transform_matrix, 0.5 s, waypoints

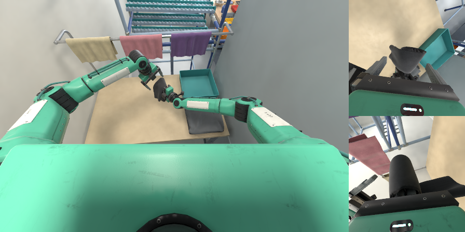R 693 105 265, 73 68 -7, -12 3 -99, 4. L 679 125 327, 23 -25 -94, 64 -69 34, 110. Base. Head 0 62. Camera 122 1 900, 47 0 -89, 0 -100 0
right matrix: 0.667 -0.125 0.734 0.693 -0.737 0.032 0.675 0.105 -0.108 -0.992 -0.071 0.265; gripper: 0.004
left matrix: 0.735 0.639 0.228 0.679 0.678 -0.690 -0.254 0.125 -0.005 0.341 -0.940 0.327; gripper: 0.110
base: 0.000 0.000 0.000
head: -0.001 1.082

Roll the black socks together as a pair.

right matrix: 0.668 -0.123 0.734 0.693 -0.737 0.031 0.675 0.105 -0.106 -0.992 -0.070 0.265; gripper: 0.000
left matrix: 0.734 0.639 0.230 0.686 0.679 -0.689 -0.253 0.108 -0.003 0.342 -0.940 0.282
head: -0.002 1.082
